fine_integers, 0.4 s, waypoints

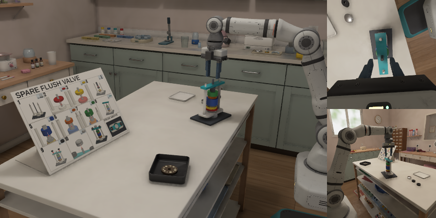R 578 -10 212, 0 0 -100, -92 39 0, 44. Base. Camera 261 1426 597, 34 -87 -35, -93 -36 0
57764,-1034,21242,17296,-26194,49,4433,0,0,0

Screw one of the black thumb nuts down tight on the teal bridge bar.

58361,-7144,23644,17299,-26197,40,4433,0,1,-2
